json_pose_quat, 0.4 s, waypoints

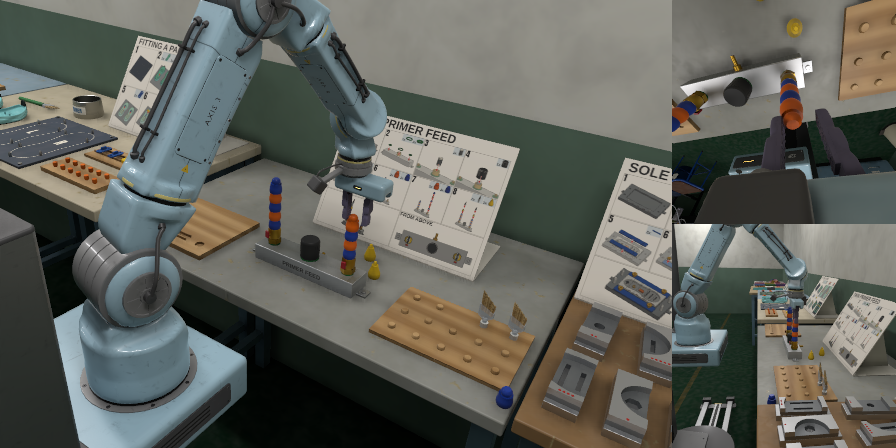R 501 -89 170, 0 0 -100, -1 -100 0, 32. Base. Camera -342 -562 662, 76 45 -47, 54 -84 7
{"arm": {"position": [0.501, -0.089, 0.170], "rotation": [0.002, -1.000, 0.004, -0.001], "gripper": 0.032}, "base": [0.000, 0.000, 0.000]}

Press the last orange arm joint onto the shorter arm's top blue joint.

{"arm": {"position": [0.501, -0.087, 0.172], "rotation": [0.001, -1.000, 0.004, -0.001]}}
